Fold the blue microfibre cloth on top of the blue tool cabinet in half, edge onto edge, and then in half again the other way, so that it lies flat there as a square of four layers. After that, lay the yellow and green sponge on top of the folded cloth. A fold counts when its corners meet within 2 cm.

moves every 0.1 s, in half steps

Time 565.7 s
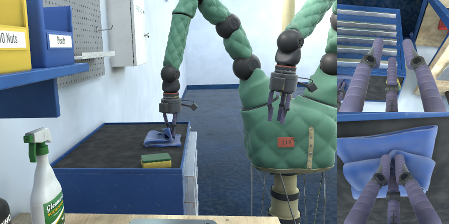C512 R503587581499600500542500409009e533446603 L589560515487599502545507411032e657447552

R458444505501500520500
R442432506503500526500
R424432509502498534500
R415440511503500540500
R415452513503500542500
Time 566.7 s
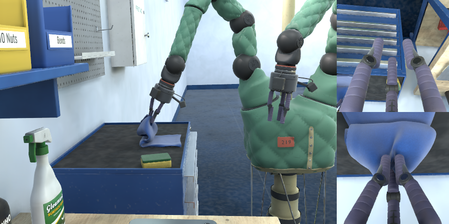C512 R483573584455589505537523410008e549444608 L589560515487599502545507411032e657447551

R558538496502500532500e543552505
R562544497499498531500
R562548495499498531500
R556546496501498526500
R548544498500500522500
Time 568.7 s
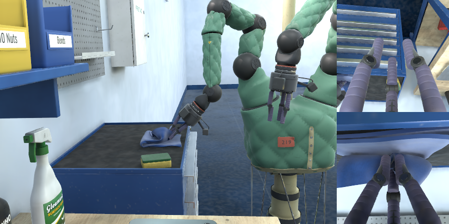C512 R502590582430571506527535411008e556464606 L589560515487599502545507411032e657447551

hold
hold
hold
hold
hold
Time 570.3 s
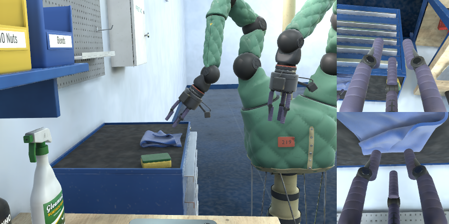C512 R503574583439579505532531410039e564449614 L590560515487599502545507411032e656447551

R397478516496500466500
R392490519496500468533e413474467
R398500520497500470500e407490470
R408506518497500474500e406502474
R419510514498500476500e407508478
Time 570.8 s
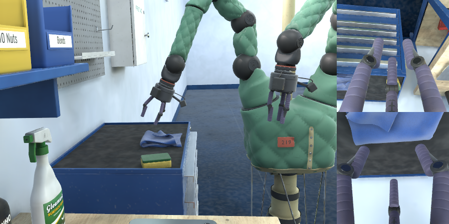C512 R481572586460591503538520410072e548443608 L589560515487599502545507411032e657447551

R433516510499500480500
R444520508497500484500
R464518504498500490500
R483510505
hold
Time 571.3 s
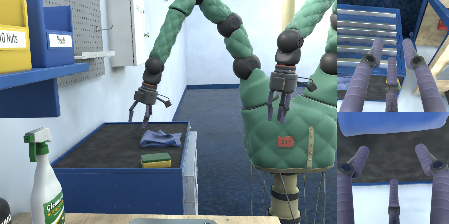C512 R470577587471596502540514409072e534446605 L589560515487599502545507411032e657447551

hold
hold
hold
R504502499500490498493
R507506495502480498483
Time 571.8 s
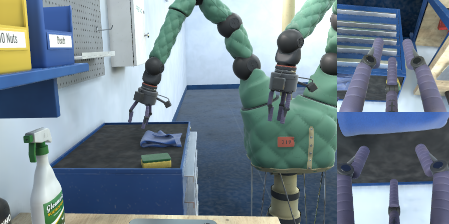C512 R470577587470596502540515410072e534446605 L589560515487599502545507411032e657447551

R509512492501468496500
R510516490501462496473
R510520490499458496500
R512522490500456498469
R512520490500456498500
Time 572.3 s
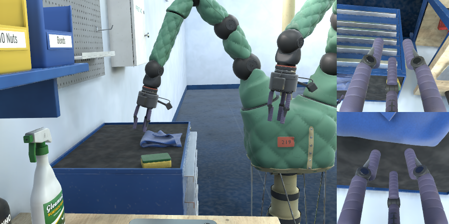C512 R472581585474596495563513424034e530448605 L589560515487599502545507411032e657447551

R514520489500458500500
R519522495500466500500
R529524503500476500500
R537522514
R544518519498496500497
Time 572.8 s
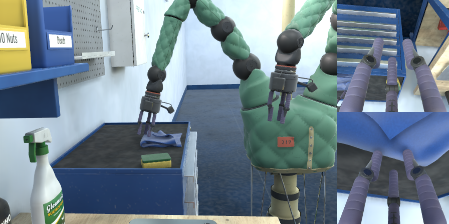C512 R476587584476597490579513440035e527449605 L589560515487599502545507411032e657447551

R547510522
R549506522500500500500
R549500522
R549500522
R549496522500500500500
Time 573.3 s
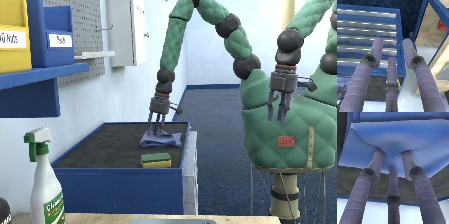C512 R485589588476596489579513440032e531449607 L589560515487599502545507411032e657447551

R549496522
R549496522
R547498522
R549496522
R549496522
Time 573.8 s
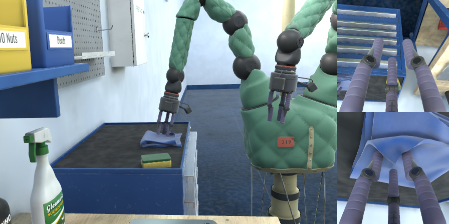C512 R495589593476596489579513440032e538447609 L589560515487599502545507411032e657447551

R549494522e536496506
R547494522e534496506
R547494522e534492506
R547492522e527490505
R544480521e525480506
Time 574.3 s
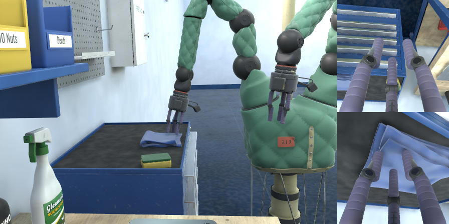C512 R505588597476596489579513440032e545446610 L590560515487599502545507411032e657447551

R538466518
R531454515
R524454512
R516466509
hold
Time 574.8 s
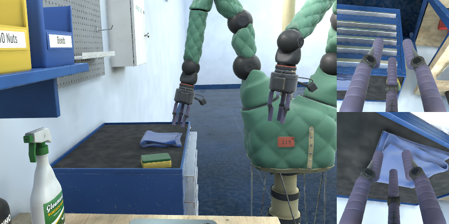C512 R511580600476596489579513440032e550438611 L589560515487599502545507411032e657447551

hold
hold
hold
R499494484500502498506
R496490464501504496517
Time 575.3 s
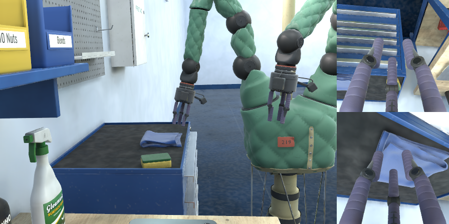C512 R511580599476597489579513440032e551438611 L589560515487599502545507411032e657447551

R488486433501506494500
R484484409503506491530e505510495
R478482388502508489500
R476482376502510487515
R473484371502510487500
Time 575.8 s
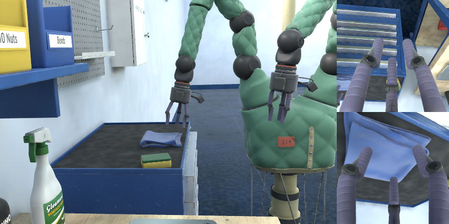C512 R507577581482598492576509436069e551440609 L590560515487599502545507411032e656447551

R475486368502510487507
R477490368502510487500
R477494368502510489503
R477498368502508489500
R475500368502508489503
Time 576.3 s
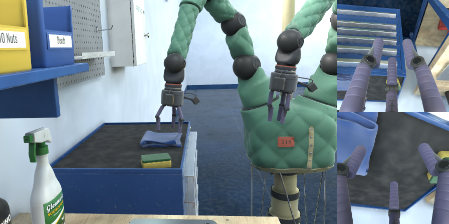C512 R501576552490599496572505431080e539446598 L589560515487599502545507411032e657447551

R475502368502508489500
R475502370502510489500
R476502376501508492503
R480502388501508492504
R484500411501506494500
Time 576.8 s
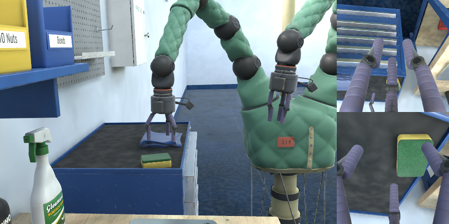C512 R495577525498600499568501426087e530455581 L589560515487599502545507411032e657447552

R489500435
R494498465500502498500
hold
hold
hold
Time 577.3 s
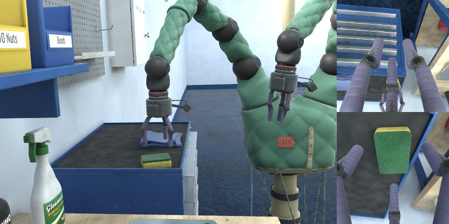C512 R494577516500600500566500425087e528459575 L589560515487599502545507411032e657447552

R502496502
hold
R498496511500502502495
R491496528501504504500
R479498556499508508484
R470498584500512512500
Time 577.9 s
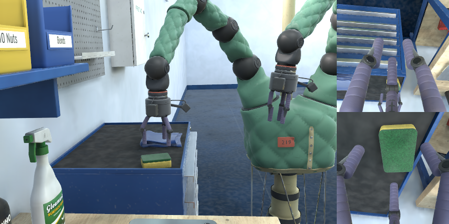C512 R492577520498600500565501424079e528458577 L589560515487599502545507411032e657447552

R460500609500514514480
R453500624501516516500
R450502633499518518483
R450500633500518520500
R450500633500518520483
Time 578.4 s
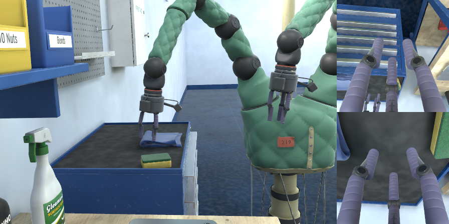C512 R482578545486599500555508417047e530453590 L589560515487599502545507411032e657447552

R450500633499518518500
R453504626499518516489
R461510611498514514500
R471520588500510510500
R477530567
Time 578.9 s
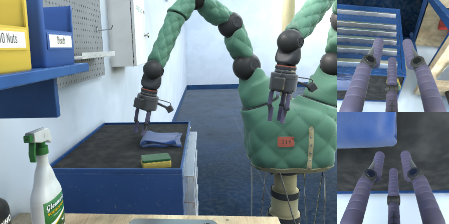C512 R472581569475597501544512411028e531452599 L589560515487599502545507411032e657447551

R486538545
R493538528
R498530514
R505520507
R511512504
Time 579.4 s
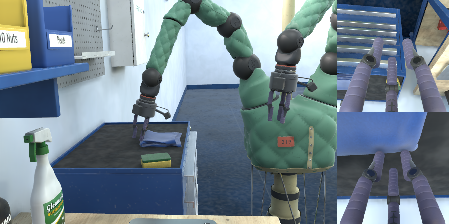C512 R470588575475597501543513411028e527456599 L589560515487599502545507411032e657447551

R513504502
R516500501
R516496501
R516496501
hold
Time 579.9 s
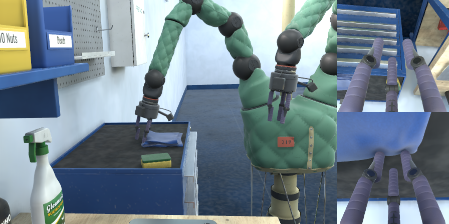C512 R473589576474597502543513411028e528456600 L589560515487599502545507411032e657447551

hold
hold
hold
R508498501
R513498502
R516496501
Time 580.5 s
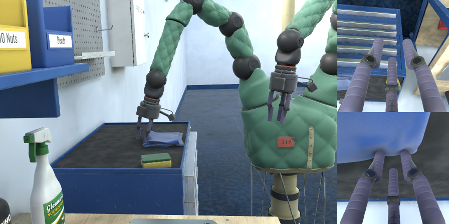C512 R474589575474597502543513411028e529456600 L589560515487599502545507411032e657447551

R516496501
hold
hold
hold
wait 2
R504478501500500500503
